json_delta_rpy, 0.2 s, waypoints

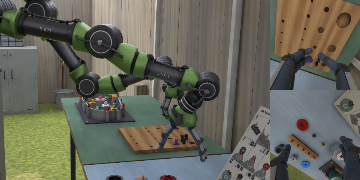R 707 -237 133, 0 -1 -100, 94 -34 0, 126, tips 0 -75 146, 12 74 147, -12 74 147. L 671 239 117, -8 -4 -100, 82 56 -9, 15, tips 0 17 145, 12 -15 147, -12 -16 147. Base. Camera 668 -1392 567, -10 97 -20, 99 11 3

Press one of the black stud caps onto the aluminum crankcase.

{"right": {"position": {"x": -0.1, "y": 0.1, "z": 0.0}}, "left": {"position": {"x": 34.6, "y": -39.9, "z": -5.5}, "rotation": {"roll": 0.1, "pitch": -0.6, "yaw": -4.2}, "grip": 0.11, "thumb": {"thumb_x": 0.0, "thumb_y": 0.0, "thumb_z": 0.3}, "index": {"index_x": 0.0, "index_y": -0.3, "index_z": 0.1}, "middle": {"middle_x": 0.0, "middle_y": 1.0, "middle_z": -0.1}}}
